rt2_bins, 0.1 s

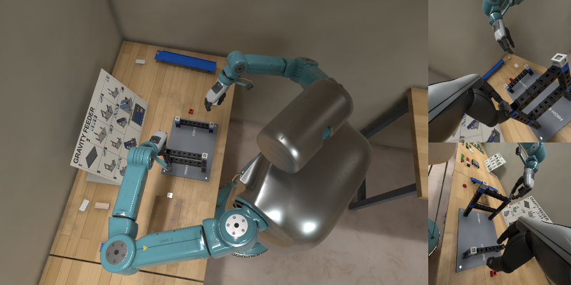R 411 -139 210, 0 0 -100, 25 97 0, 21, tips 15 22 125, 15 73 125, 6 43 74. L 438 143 239, 0 -3 -100, -47 88 -3, 7, tips 16 -31 124, 16 -61 125, 6 -45 62. Base. Camera 90 343 1282, 19 -31 -93, -78 -63 5

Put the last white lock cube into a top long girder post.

0 128 128 128 128 128 128 197 128 128 128 128 128 128 128 128 128 127 128 126 128 128 128 255 128 128 128 128 128 128 128 128 128 128 128 128
